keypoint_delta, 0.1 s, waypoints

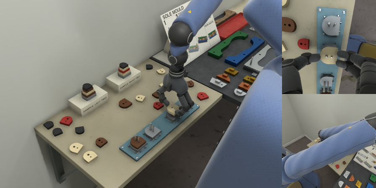R 148 906 1024, 1 100 -1, 75 -1 -66, 43, tips 0 -35 159, 15 31 160, -15 30 160. Base. Camera 967, 1 63 78, 100 -1 0

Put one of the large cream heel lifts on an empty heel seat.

R500505499510500491488500510t500506497i500495498m500494498 B500500500
